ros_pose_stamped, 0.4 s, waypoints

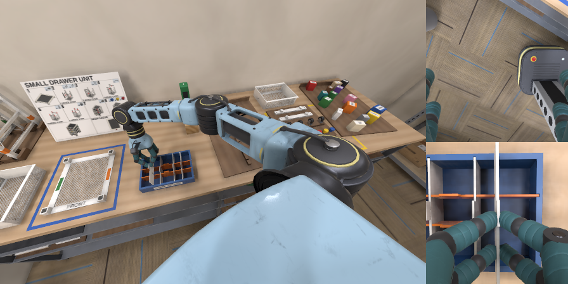R 513 -46 865, -31 13 -94, 47 88 -3, 0, tips 18 -5 131, 19 8 131, -19 7 130, -19 -6 130. L 377 427 1142, 0 0 -100, 0 -100 0, 112, tips 19 66 131, 19 -66 131, -19 -66 131, -19 66 131. Base. Head -41 53. Camera 109 -47 1401, 45 -40 -80, -66 -75 0
right_pose: {position: {x: 0.5127, y: -0.0456, z: 0.8650}, orientation: {x: -0.242, y: -0.955, z: -0.027, w: 0.170}}
right_gripper: {position: 0.0000}
right_thumb: {thumb_x: 0.0183, thumb_y: -0.0052, thumb_z: 0.1308}
right_index: {index_x: 0.0186, index_y: 0.0078, index_z: 0.1306}
right_middle: {middle_x: -0.0186, middle_y: 0.0071, middle_z: 0.1304}
right_ring: {ring_x: -0.0186, ring_y: -0.0060, ring_z: 0.1295}
left_pose: {position: {x: 0.3775, y: 0.4269, z: 1.1420}, orientation: {x: 1.000, y: 0.000, z: -0.001, w: 0.001}}
left_gripper: {position: 0.1117}
left_thumb: {thumb_x: 0.0186, thumb_y: 0.0661, thumb_z: 0.1311}
left_index: {index_x: 0.0186, index_y: -0.0661, index_z: 0.1310}
left_middle: {middle_x: -0.0186, middle_y: -0.0661, middle_z: 0.1310}
left_ring: {ring_x: -0.0186, ring_y: 0.0661, ring_z: 0.1310}
base: {forward: 0.0000, left: 0.0000, turn_left: 0.000}
head: {pan: -0.724, tilt: 0.921}

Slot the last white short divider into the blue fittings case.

right_pose: {position: {x: 0.5113, y: -0.0496, z: 0.8586}, orientation: {x: -0.246, y: -0.948, z: -0.047, w: 0.197}}
right_thumb: {thumb_x: 0.0179, thumb_y: 0.0115, thumb_z: 0.1223}
right_index: {index_x: 0.0196, index_y: -0.0194, index_z: 0.1135}
right_middle: {middle_x: -0.0176, middle_y: -0.0169, middle_z: 0.1174}
right_ring: {ring_x: -0.0176, ring_y: 0.0160, ring_z: 0.1165}
left_pose: {position: {x: 0.3774, y: 0.4269, z: 1.1420}, orientation: {x: 1.000, y: 0.000, z: 0.000, w: 0.000}}
base: {forward: -0.0001, left: 0.0000, turn_left: 0.000}
head: {pan: -0.721, tilt: 0.920}
